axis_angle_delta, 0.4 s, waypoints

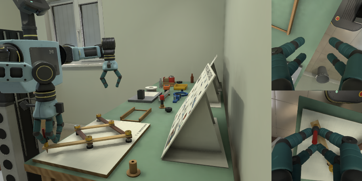R 326 -312 58, -5 2 -100, -8 100 3, 8, tips 19 -14 130, 19 10 129, -19 5 131, -19 -5 131. L 376 177 149, 0 -1 -100, -97 -25 0, 44, tips 18 30 131, 19 -30 131, -19 -30 131, -19 30 131. Base. Camera 743 -838 326, -22 96 -20, 98 21 -5

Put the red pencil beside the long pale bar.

right position: 0.0 0.0 -0.2; rotation: -0.99 0.13 0.01 2.5; gripper: 0.0; thumb: 0.0 1.4 -0.5; index: 0.0 -2.3 -1.4; middle: 0.0 -2.4 -1.4; ring: 0.0 2.5 -1.5
left position: 0.0 0.0 0.0; gripper: 4.5; thumb: 0.0 -0.1 0.0; middle: 0.0 0.0 0.0; ring: 0.0 0.0 0.0
base: 0.0 0.0 0.0
